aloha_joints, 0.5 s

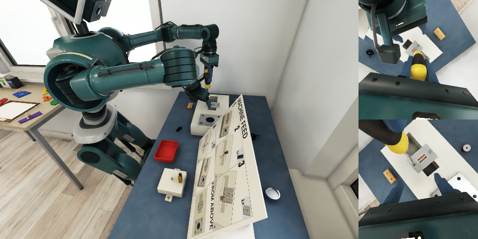R joints 102 18 -121 103 -114 40 -122, 483 22 102, 37 34 -86, 67 -74 0, 80. L joints 94 19 -87 78 93 -95 -111, 519 64 219, 0 0 -100, -17 99 0, 29. Torso joints 381. Base. Camera 316 -705 577, 4 79 -62, 99 -10 -7
[1.642, 0.326, -1.513, 1.354, 1.617, -1.666, -1.940, 0.26, 1.772, 0.308, -2.112, 1.804, -1.990, 0.703, -2.128, 0.73, 0.381, 0.000, 0.000, 0.000]

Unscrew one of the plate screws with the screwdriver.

[1.649, 0.321, -1.533, 1.351, 1.628, -1.652, -0.722, 0.00, 1.772, 0.308, -2.112, 1.804, -1.988, 0.703, -2.129, 0.73, 0.380, 0.000, 0.000, 0.000]
